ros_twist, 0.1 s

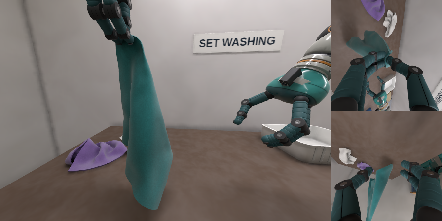R 473 -158 198, -4 59 -80, -90 -37 -22, 62, tips 0 -40 145, 12 39 147, -12 39 147. L 424 125 392, 61 1 -79, 79 1 61, 0, tips 0 6 142, 12 -9 146, -12 -9 146. Base. Head 8 12. Camera 201 13 293, 97 14 -21, 14 -99 0

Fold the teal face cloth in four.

right_twist: {linear: {x: 0.034, y: 0.104, z: -0.055}, angular: {x: 0.33, y: 0.30, z: -0.29}}
right_gripper: {position: 0.063}
right_thumb: {thumb_x: 0.000, thumb_y: 0.000, thumb_z: 0.000}
right_index: {index_x: 0.000, index_y: 0.000, index_z: 0.000}
right_middle: {middle_x: 0.000, middle_y: 0.000, middle_z: 0.000}
left_twist: {linear: {x: 0.000, y: 0.000, z: 0.000}, angular: {x: 0.00, y: 0.00, z: 0.00}}
left_gripper: {position: 0.000}
left_thumb: {thumb_x: 0.000, thumb_y: 0.000, thumb_z: 0.000}
left_index: {index_x: 0.000, index_y: 0.000, index_z: 0.000}
left_middle: {middle_x: 0.000, middle_y: 0.000, middle_z: 0.000}
cmd_vel: {linear: {x: 0.000, y: 0.000}, angular: {z: 0.00}}
head: {pan: 0.00, tilt: 0.00}
